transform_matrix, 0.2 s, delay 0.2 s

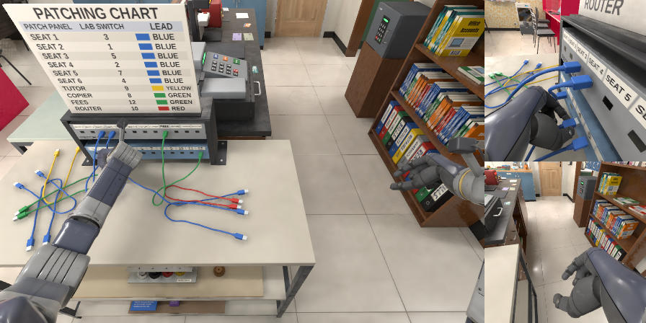R 458 -371 1058, 28 45 -85, 85 -53 0, 15, tips 15 25 124, 15 68 125, 6 43 74, -10 40 66, -22 39 59. L 693 429 893, 64 0 -76, 0 -100 0, 0, tips 15 -36 124, 16 -58 125, 7 -44 70, -10 -40 63, -21 -39 56. Base. Head 0 47. Camera 113 0 1494, 68 0 -73, 0 -100 0
right matrix: 0.451 0.846 0.284 0.458 0.716 -0.533 0.451 -0.371 0.533 0.000 -0.846 1.058; gripper: 0.015; thumb: 0.015 0.025 0.124; index: 0.015 0.068 0.125; middle: 0.006 0.043 0.074; ring: -0.010 0.040 0.066; little: -0.022 0.039 0.059
left matrix: 0.765 -0.001 0.644 0.693 0.000 -1.000 -0.001 0.429 0.644 0.000 -0.765 0.893; gripper: 0.000; thumb: 0.015 -0.036 0.124; index: 0.016 -0.058 0.125; middle: 0.007 -0.044 0.070; ring: -0.010 -0.040 0.063; little: -0.021 -0.039 0.056
base: 0.000 0.000 0.000
head: -0.001 0.820

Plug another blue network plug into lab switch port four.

right matrix: 0.451 0.846 0.284 0.458 0.717 -0.533 0.450 -0.371 0.532 0.000 -0.847 1.058; thumb: 0.016 0.025 0.124; index: 0.015 0.067 0.125; little: -0.021 0.039 0.059
left matrix: 0.765 0.017 0.644 0.693 0.013 -1.000 0.011 0.427 0.644 0.000 -0.765 0.892; thumb: 0.021 -0.075 0.102; index: 0.024 -0.021 0.103; middle: 0.007 -0.044 0.065; ring: -0.010 -0.041 0.057; little: -0.021 -0.040 0.052
head: -0.004 0.819
